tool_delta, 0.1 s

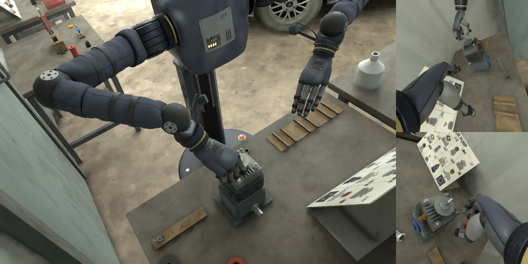R -29 663 437, 0 100 -1, 90 -1 -44, 10, tips 18 29 106, 18 65 108, 6 43 74, -10 40 66, -21 39 60. L 215 647 667, -14 98 -13, 50 18 85, 96, tips 15 14 122, 21 -109 123, 4 -109 124, -13 -109 121, -28 -107 100. Base. Camera 894, -12 74 66, 99 16 0

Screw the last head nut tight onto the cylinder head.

R501493500501500518501t500500500i500500499m500500500r500500500l500500500 L500500500t500500500i500500500r500500500l500500499 B500500500
